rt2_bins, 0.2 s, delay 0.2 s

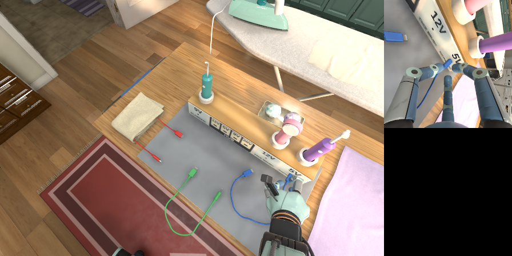R 599 -314 86, 76 -6 -64, 25 -89 38, 21, tips 0 -19 146, 15 9 146, -16 9 146. Base. Camera 379 -141 661, 37 25 -89, 51 -86 -3

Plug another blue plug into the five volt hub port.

0 122 143 128 128 125 114 210 128 128 128 129 128 129 127 128 128 128 128 128
